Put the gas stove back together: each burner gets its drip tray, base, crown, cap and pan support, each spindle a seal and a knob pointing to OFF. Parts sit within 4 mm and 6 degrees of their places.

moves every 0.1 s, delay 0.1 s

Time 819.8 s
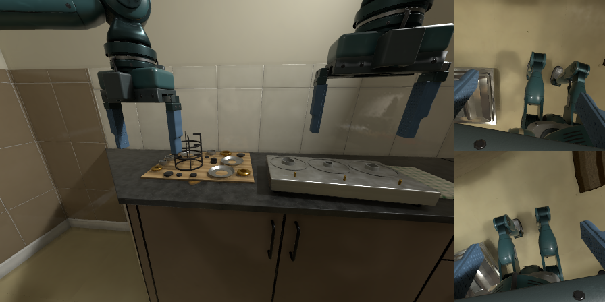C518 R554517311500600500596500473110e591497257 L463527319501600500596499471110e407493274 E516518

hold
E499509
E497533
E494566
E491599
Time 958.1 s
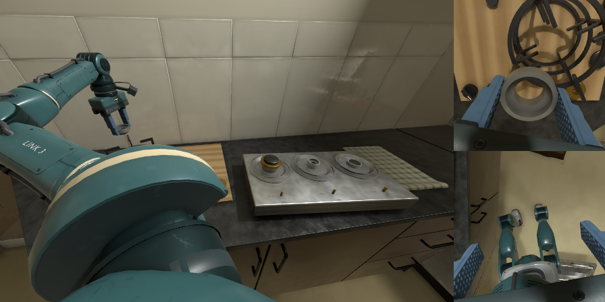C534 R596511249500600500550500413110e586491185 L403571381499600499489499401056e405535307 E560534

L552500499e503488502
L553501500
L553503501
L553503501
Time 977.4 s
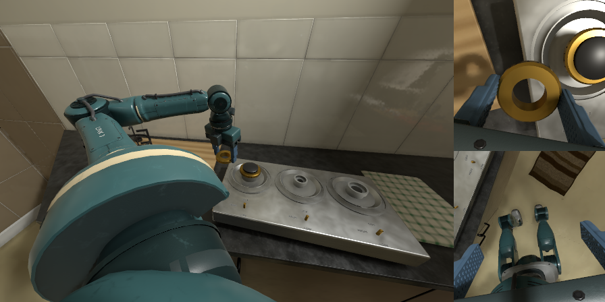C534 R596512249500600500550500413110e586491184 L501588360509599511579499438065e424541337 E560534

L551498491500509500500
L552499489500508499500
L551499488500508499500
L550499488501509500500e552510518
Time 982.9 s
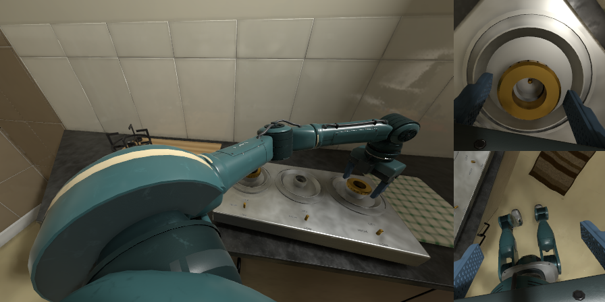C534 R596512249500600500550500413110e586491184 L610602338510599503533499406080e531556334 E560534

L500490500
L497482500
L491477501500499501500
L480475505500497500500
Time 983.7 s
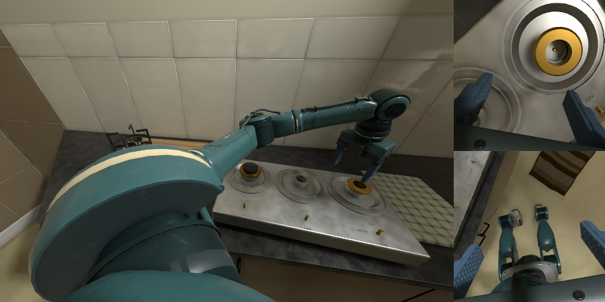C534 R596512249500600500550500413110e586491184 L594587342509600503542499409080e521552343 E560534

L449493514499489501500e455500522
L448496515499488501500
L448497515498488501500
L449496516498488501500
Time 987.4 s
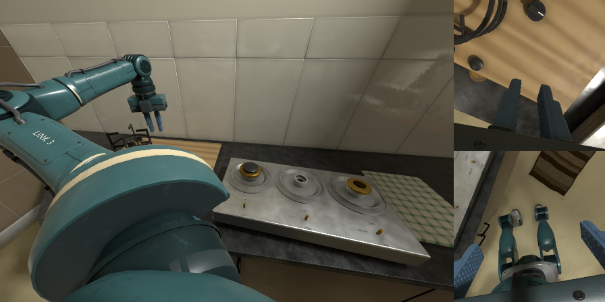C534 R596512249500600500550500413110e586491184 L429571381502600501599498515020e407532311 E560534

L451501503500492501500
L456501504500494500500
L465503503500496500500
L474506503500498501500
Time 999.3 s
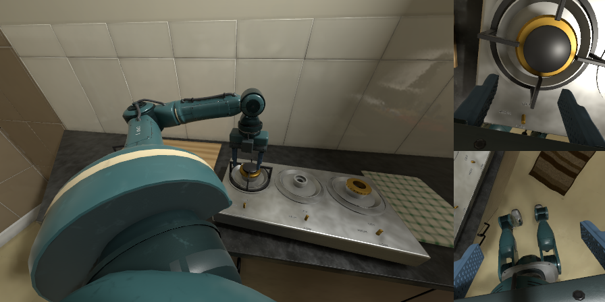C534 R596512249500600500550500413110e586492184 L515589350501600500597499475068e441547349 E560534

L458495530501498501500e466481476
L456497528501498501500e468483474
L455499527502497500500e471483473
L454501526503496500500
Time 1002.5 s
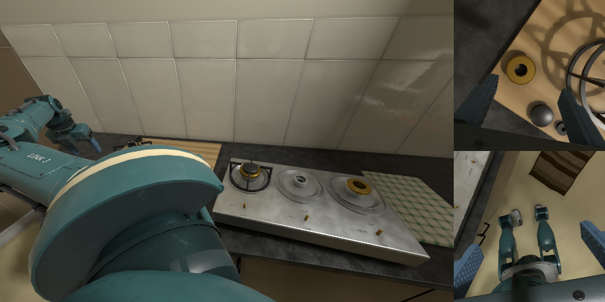C534 R596512249500600500550500413110e586492184 L354598379494596526597499524068e402545304 E560534

L494535504
L499529503
L501522501
L501516501
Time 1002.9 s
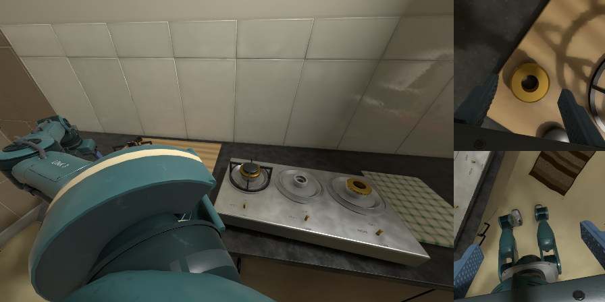C534 R596512249500600500550500413110e586492184 L351614380494596526597500524068e405554310 E560534

L500510501
L500505501
L500502501
hold
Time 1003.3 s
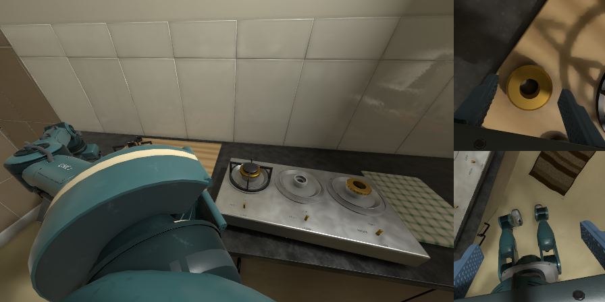C534 R596512249500600500550500413110e586492184 L352619380494596526597500524068e406557311 E560534

hold
hold
L501500500
L501502499
L500504499
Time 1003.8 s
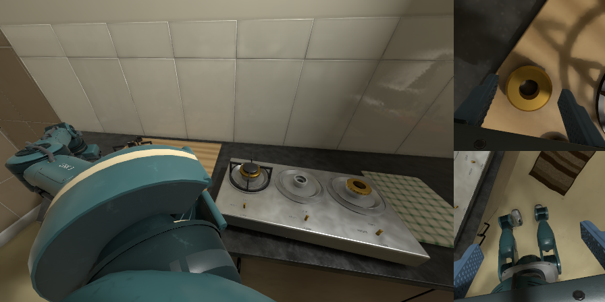C534 R596512249500600500550500413110e586492184 L352619381494596526597500524068e406557311 E560534

L500505500
L501505501
L501505500
L501505500
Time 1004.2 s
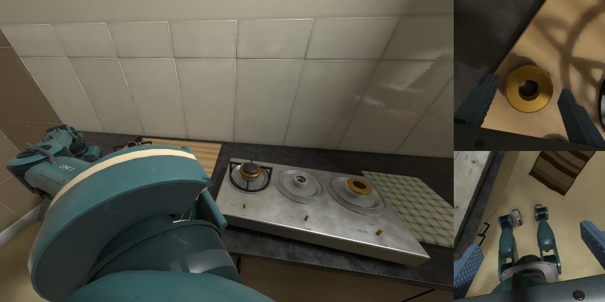C534 R596512249500600500550500413110e586492184 L352621381494596526597500524068e406558311 E560534

L500506499
L501506499
L501505499
L500504499
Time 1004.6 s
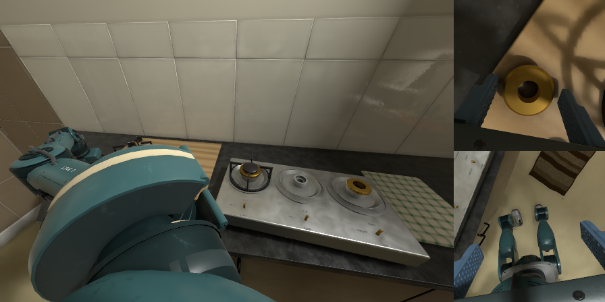C534 R596512249500600500550500413110e586492184 L352624380494596526597500524068e406560311 E560534

hold
hold
L500500501500500500492
hold
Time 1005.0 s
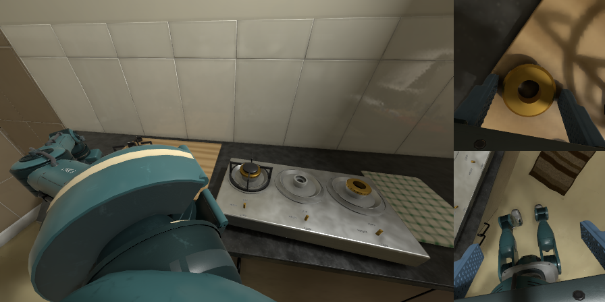C534 R596512249500600500550500413110e586492184 L352625380494596526597500524068e406560311 E560534

L500500500
L500500499500500500492
hold
L500500500500500500492
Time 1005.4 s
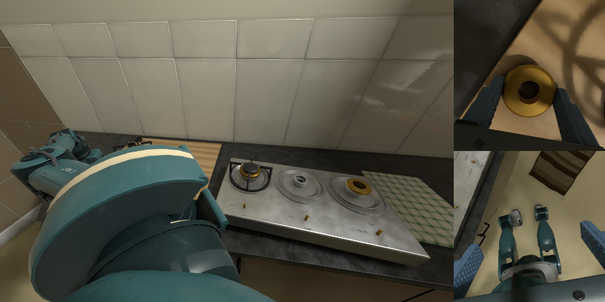C534 R596512249500600500550500413110e586492184 L352625380494596526597500524054e406560311 E560534

hold
hold
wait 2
L500496501
L500491501
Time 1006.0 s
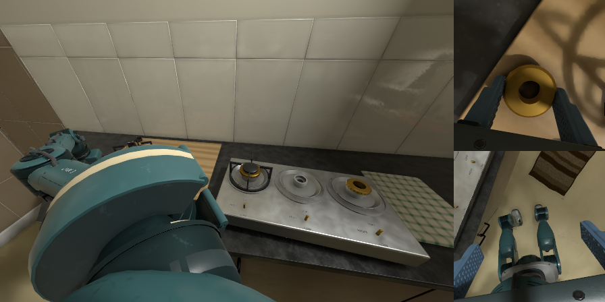C534 R596512249500600500550500413110e586492184 L352625380494596526597500524054e406560311 E560534

L501482500
L500473499
L501466498
L503461498e494475490
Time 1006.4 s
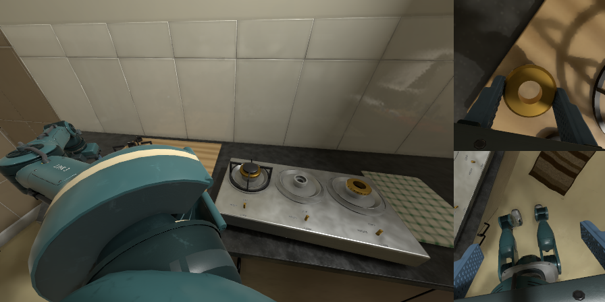C534 R596512249500600500550500413110e586492184 L353616380494596526597500524054e405556309 E560534

L504456498
L507453498
L510457500
L515464503501501500500
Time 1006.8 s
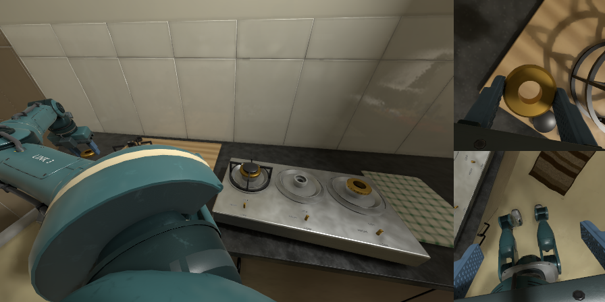C534 R596512249500600500550500413110e586491184 L355596379493596526597500524054e403545305 E560534

L526476508501502500500
L537486513500503500500
L545492516500504500500e500489496
L550495517500504499500
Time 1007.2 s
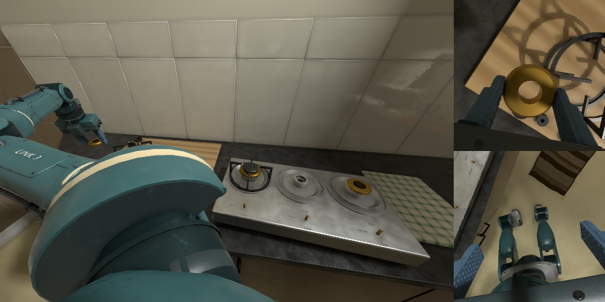C534 R596512249500600500550500413110e586491184 L368587384494596527598500521054e402539301 E560534

L551495516500504499500
L550495516500505500500
L551496513500506500500
L553498510500507499500
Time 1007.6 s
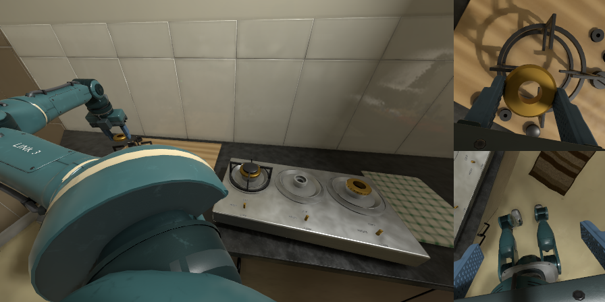C534 R596512249500600500550500413110e586492184 L390585391496596527599500514054e403535302 E560534

L553499504500508499500
L553500499500509500500
L553499497500509500500
L553499497500509499500
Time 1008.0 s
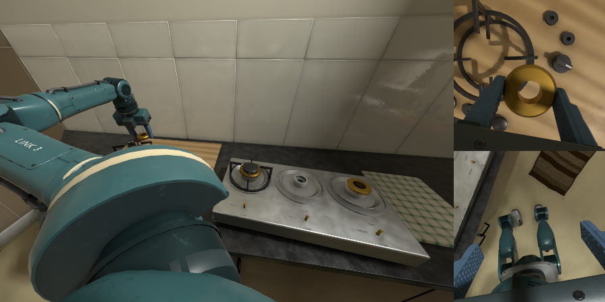C534 R596512249500600500550500413110e586492184 L413585392499596527600500502054e404533303 E560534

L554500497500510499500
L553501496500510500500
L553501496500510500500
L553500497500510499500
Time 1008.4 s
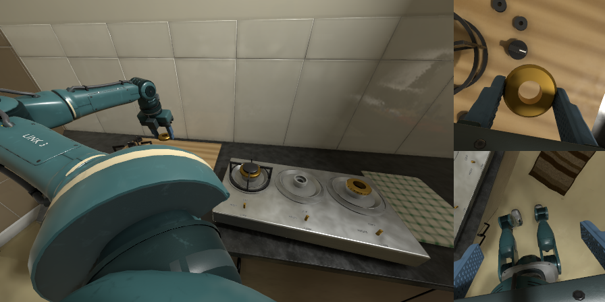C534 R596512249500600500550500413110e586492184 L437585390503596527599500487054e405532306 E560534

L553498496500509499500
L550498494500509500500
L531499495
L510499498
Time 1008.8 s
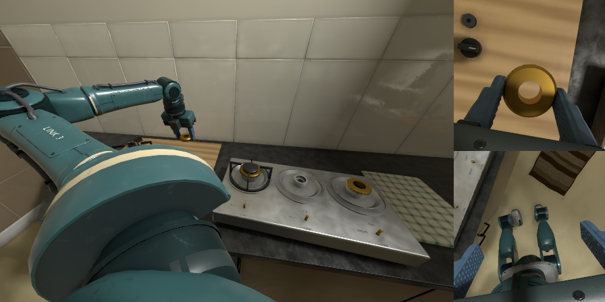C534 R596512249500600500550500413110e586492184 L459585388507596527597500474054e409531315 E560534

L500499500
hold
hold
hold
L521499493500504500500
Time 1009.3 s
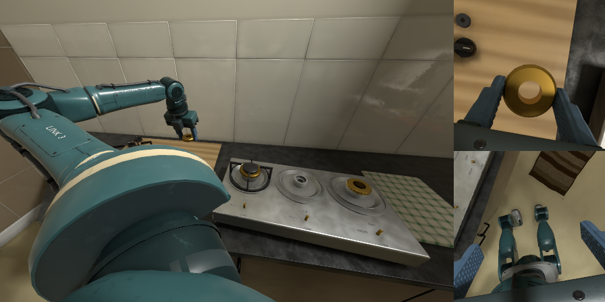C534 R596512249500600500550500413110e586492184 L459585388507596527597500474054e409531316 E560534

L543500486500508500500
L552501483500510500500
L551500483500510500500
L549500483500509500500e516509525
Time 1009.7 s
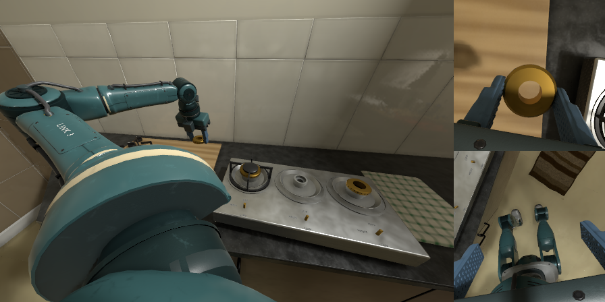C534 R596512249500600500550500413110e586492184 L474585384510596526594500465054e412532321 E560534

L549501482500509499500e518512526
L548500481500510499500
L547499480500510500500
L548499480500509500500
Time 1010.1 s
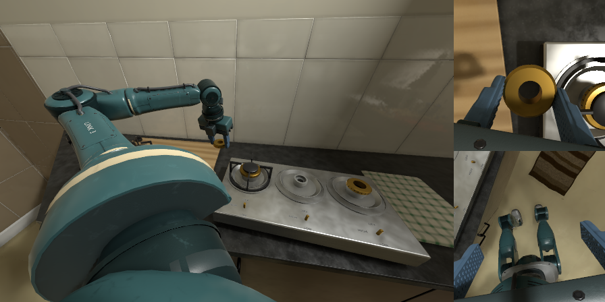C534 R596512249500600500550500413110e586491184 L495585376513596524588500452054e420535332 E560534

L549500481500509500500
L550500481500509500500
L550500482500509499500
L551499481500509499500
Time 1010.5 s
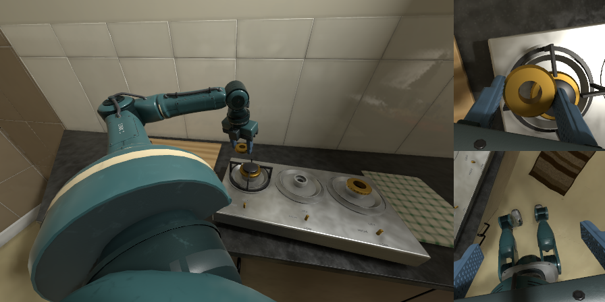C534 R596512249500600500550500413110e586491184 L516585368516596522580500440054e435543346 E560534

L551499480500509500500
L551499481500509500500
L551499482500510499500e554515511
L549503482500509500500e550511507
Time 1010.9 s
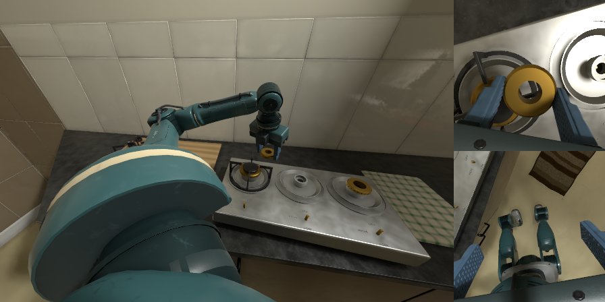C534 R596512249500600500550500413110e586491184 L536585360519596520572500431054e458554355 E560534

L545508481500508500500
L538514482500506499500
L530518484500504499500
L521520488
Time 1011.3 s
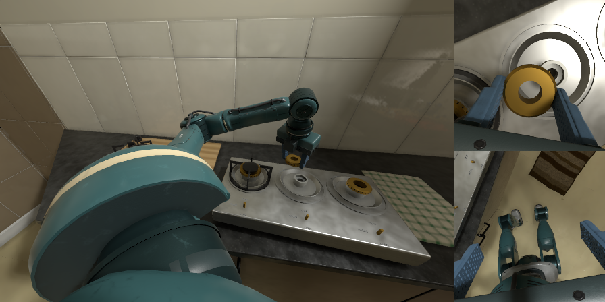C534 R596511249500600500550500413110e586491185 L558588352521596517562500422054e478559357 E560534

L515519492500501500500
L509516496
L504513499500501499500
L501509500
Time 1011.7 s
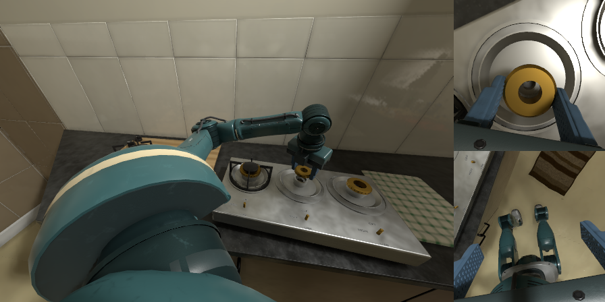C534 R596511249500600500550500413110e586491185 L565595348521596516561500420054e485563356 E560534

L499506500500500500500
L500504500
L500502500
hold
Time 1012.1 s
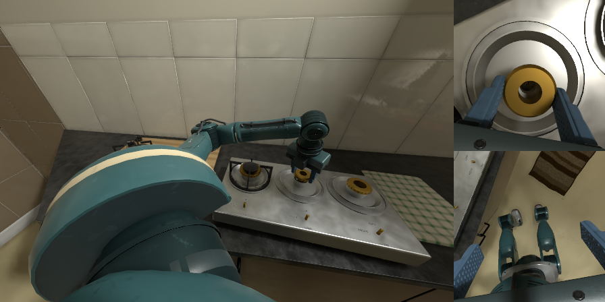C534 R596511249500600500550500413110e586491185 L566599348522596516560500420054e484564355 E560534

hold
hold
L499500500
L499502500
L500502500
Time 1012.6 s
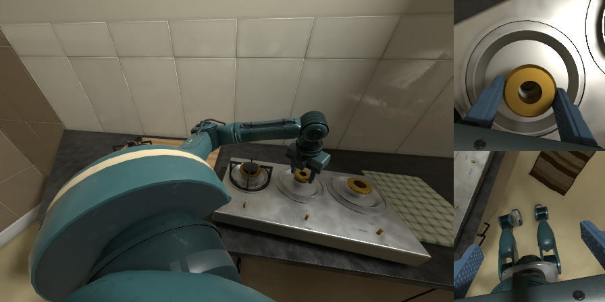C534 R596511249500600500550500413110e586491185 L566600348522596516560500420054e484564355 E560534

L500502501
L500503500
L500503500
L500502500
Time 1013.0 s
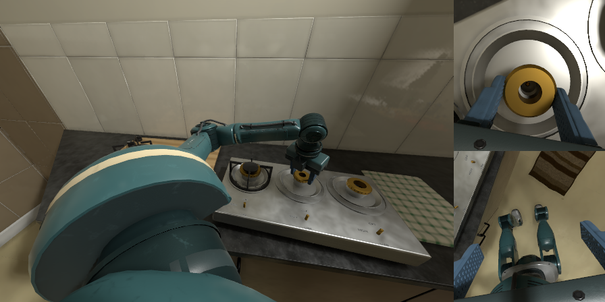C534 R596511249500600500550500413110e586491185 L566601348522596516560500420054e484565355 E560534

L500502500
L500502500
L501502500
hold
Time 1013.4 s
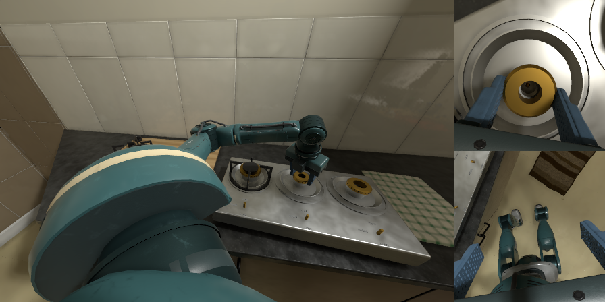C534 R596511249500600500550500413110e586491185 L566602348522596516560500420054e483565355 E560534

hold
hold
L500501499500500500515
L500501499500500500512
hold
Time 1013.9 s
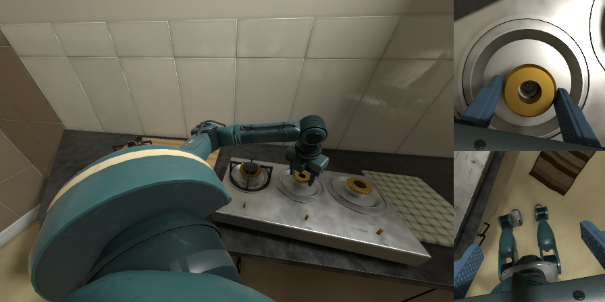C534 R596511249500600500550500413110e586491185 L566602348522596516560500420062e484565355 E560534

hold
L500497501
L500492501
L498486501
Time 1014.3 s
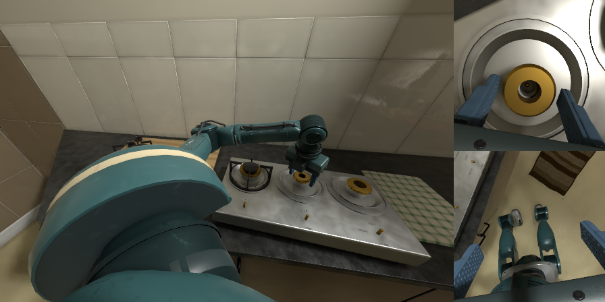C534 R596511249500600500550500413110e586491185 L566602348522596516560500420066e484565355 E560534

L495479502500499500500
L486476505499497500500
L474477509499494500500
L463481513498492501500
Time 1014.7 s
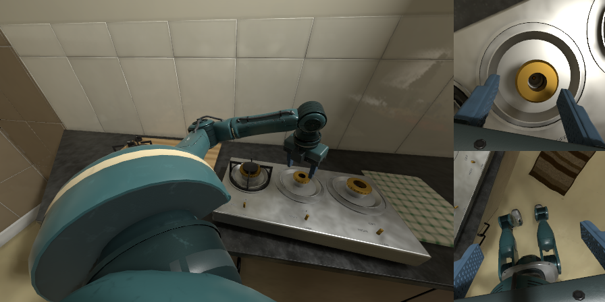C534 R596511249500600500550500413110e586491185 L561593350522596516563499422066e482562356 E560534

L455484515497489501500
L451488515497487501500
L450494515497486501500
L449498516496485502500
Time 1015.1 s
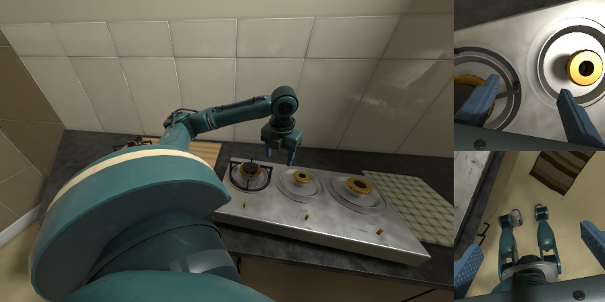C534 R596511249500600500550500413110e586491185 L542586356518597516575497434066e465556356 E560534

L449499515496484502500
L448500515496484501500
L447499516496484501500
L448499515496484502500
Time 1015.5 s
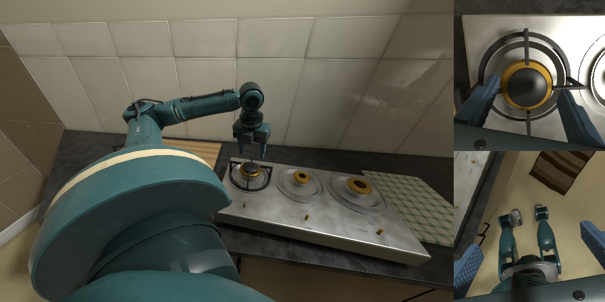C534 R596511249500600500550500413110e586491185 L519586362513598514589495454066e443547350 E560534

L448500514496484502500
L449501512496484501500
L450502510497485501500e469483469
L450503506497486501500e472487469
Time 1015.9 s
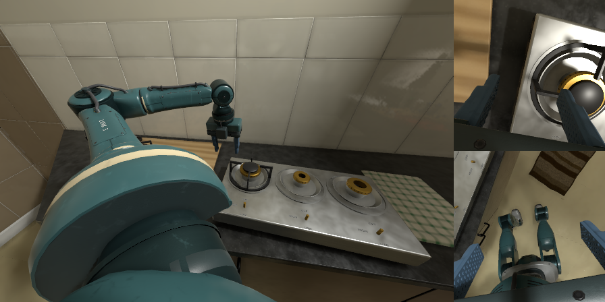C534 R596511249500600500550500413110e586491185 L496586368508599511597494478066e425536337 E560534

L449504501497487501500
L448505498497488501500
L448506497497489502500
L448508497497489502500
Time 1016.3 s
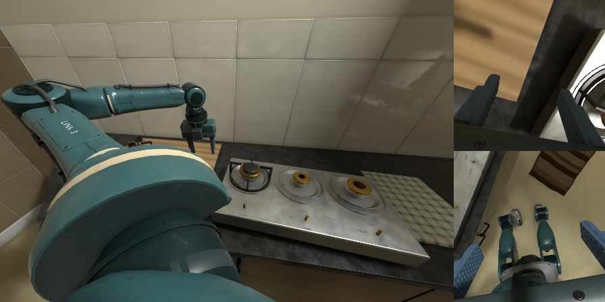C534 R596512249500600500550500413110e586492184 L477589368506600508600495495066e413530322 E560534

L448510497497488501500
L448511497497488501500e487499470
L448510498498488501500
L449510498498490501500
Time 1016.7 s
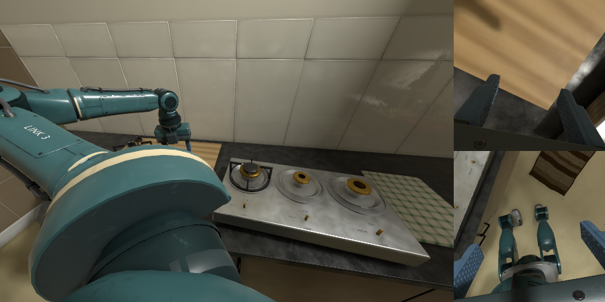C534 R596512249500600500550500413110e586491184 L451593367503600504599497515066e407527308 E560534

L449512496498492501500
L450515492498494501500
L451516489499496501500
L458515489e494508480
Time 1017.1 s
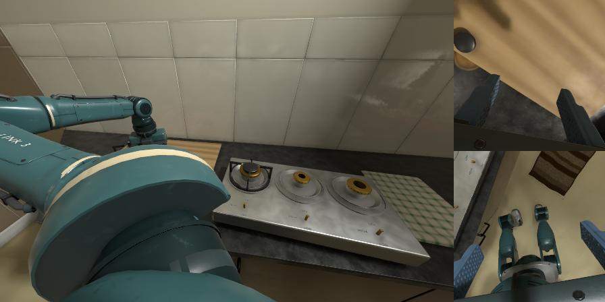C534 R596512249500600500550500413110e586491184 L429599364502600501597498526066e403527297 E560534

L473511492500499500500e499497489
L483508494e512465502
L485507495500499501500e519452510
L483507495500498501500e516466510
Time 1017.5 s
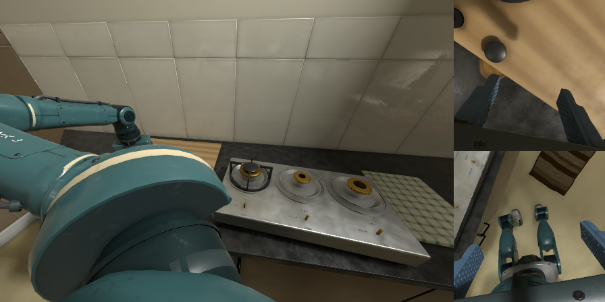C534 R596512249500600500550500413110e586491184 L418603361502600501596498527066e404522292 E560534

L481510496e508485506
L477518497
L476525498
L482527499
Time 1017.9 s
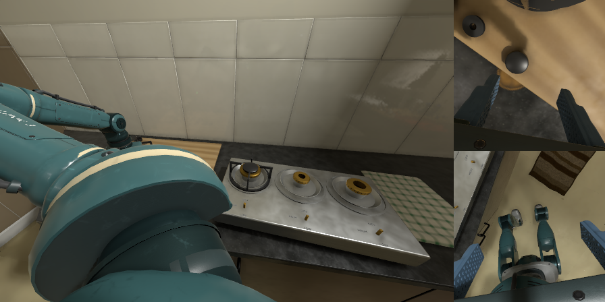C534 R596512249500600500550500413110e586491184 L408610359502600501596498529066e408515295 E560534

L488523500500499501500
L495516500
L499510500500500500500
L500506500
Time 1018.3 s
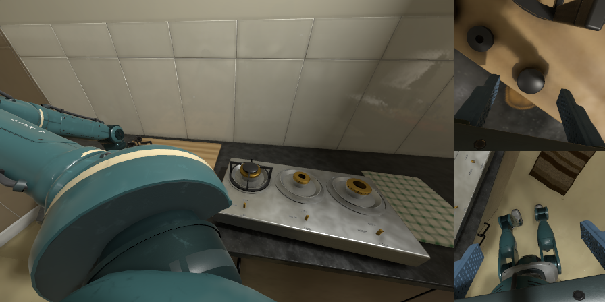C534 R596512249500600500550500413110e586491184 L404618359501600501595499530066e406520298 E560534

L500503500
hold
hold
L500501500
L500502501
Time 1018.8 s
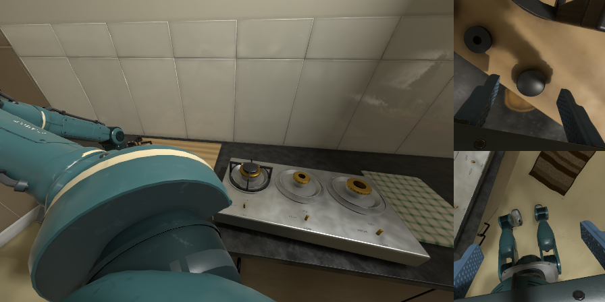C534 R596512249500600500550500413110e586491184 L404620359501600501596498529066e405522298 E560534

L500503501
L501504501
L501505501
L501506500
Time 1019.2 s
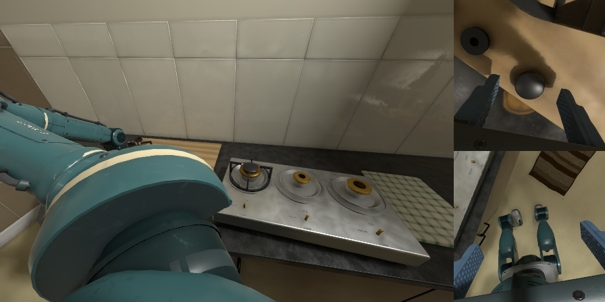C534 R596512249500600500550500413110e586491184 L404622359501600501596498529066e405522299 E560534

L501505500
L501504501
hold
hold
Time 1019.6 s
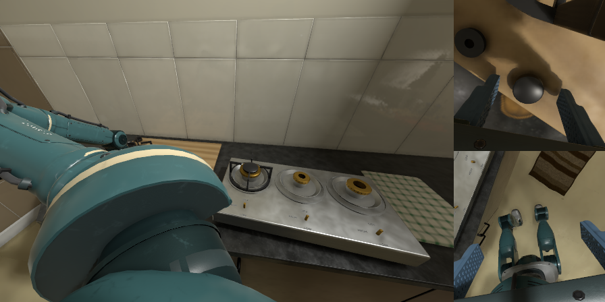C534 R596512249500600500550500413110e586491184 L405624360501600501596499529066e405523300 E560534

L501500500
hold
L500500500500500500492
hold
hold
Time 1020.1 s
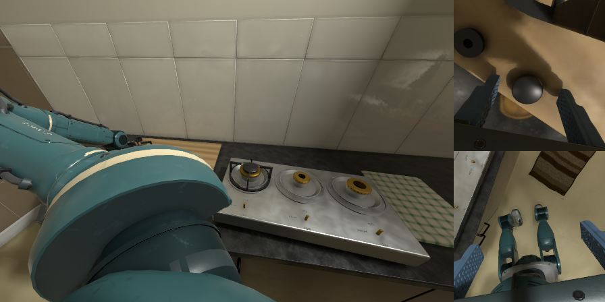C534 R596512249500600500550500413110e586491184 L405624360501600501596499529064e405523300 E560534

L500500500500500500492
hold
L500500500500500500492
hold
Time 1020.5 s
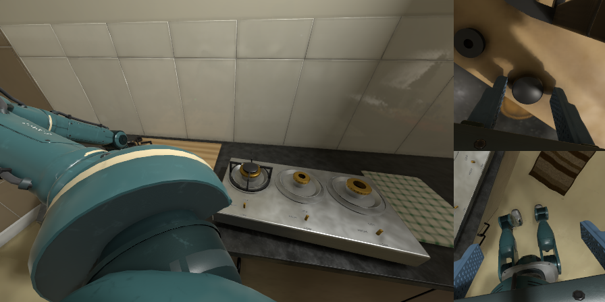C534 R596512249500600500550500413110e586491184 L405624360501600501596499529050e405523300 E560534

L500500500500500500492
hold
L500500500500500500492
hold
